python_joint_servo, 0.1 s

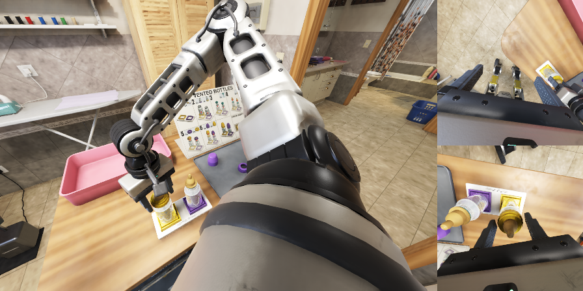R joints -51 135 37 130 -82 56 79, 331 -205 134, 0 0 -100, 15 99 0, 60. L joints 113 22 -92 97 112 -94 76, 401 43 305, 0 0 -100, 0 -100 0, 110. Torso joints 482. Base. Head -63 39. Camera 79 -77 507, 36 -70 -62, -89 -45 0
right.servo_j([-0.891, 2.357, 0.648, 2.269, -1.434, 0.985, 1.374])
right.gripper.move(0.060)
left.servo_j([1.966, 0.388, -1.597, 1.697, 1.949, -1.645, 1.320])
left.gripper.move(0.110)
torso.move(0.482)
base.move(0.000, 0.000, 0.000)
head.move(-1.099, 0.674)

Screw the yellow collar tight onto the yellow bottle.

right.servo_j([-0.907, 2.342, 0.668, 2.265, -1.443, 1.003, 0.888])
left.servo_j([1.966, 0.387, -1.597, 1.696, 1.949, -1.646, 1.321])
